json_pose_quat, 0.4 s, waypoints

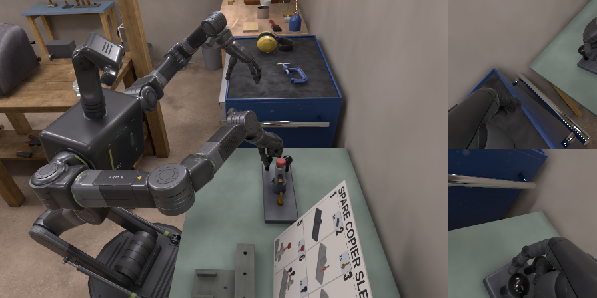R 545 183 894, 0 0 -100, 73 69 0, 7, tips -3 32 124, 32 61 124, 7 45 69, -10 42 62, -22 41 55. L 393 430 1058, 0 0 -100, -100 0 0, 96, tips 15 12 123, 21 -106 124, 4 -106 125, -13 -107 122, -28 -104 102. Base. Camera 681 -625 1617, -26 72 -64, 95 30 -6
{"right": {"position": [0.545, 0.183, 0.894], "rotation": [0.000, 0.396, 0.918, -0.001], "gripper": 0.007, "thumb": [-0.003, 0.032, 0.124], "index": [0.032, 0.061, 0.124], "middle": [0.007, 0.045, 0.069], "ring": [-0.010, 0.042, 0.062], "little": [-0.022, 0.041, 0.055]}, "left": {"position": [0.393, 0.430, 1.058], "rotation": [0.001, 0.707, -0.707, 0.000], "gripper": 0.096, "thumb": [0.015, 0.012, 0.123], "index": [0.021, -0.106, 0.124], "middle": [0.004, -0.106, 0.125], "ring": [-0.013, -0.107, 0.122], "little": [-0.028, -0.104, 0.102]}, "base": [0.000, 0.000, 0.000]}

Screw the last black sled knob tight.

{"right": {"position": [0.545, 0.183, 0.895], "gripper": 0.000, "thumb": [0.014, 0.044, 0.123], "index": [0.024, 0.048, 0.120], "middle": [0.007, 0.045, 0.068], "ring": [-0.010, 0.042, 0.061], "little": [-0.021, 0.041, 0.055]}, "left": {"rotation": [0.000, 0.707, -0.707, 0.000]}, "base": [0.000, -0.001, -0.001]}
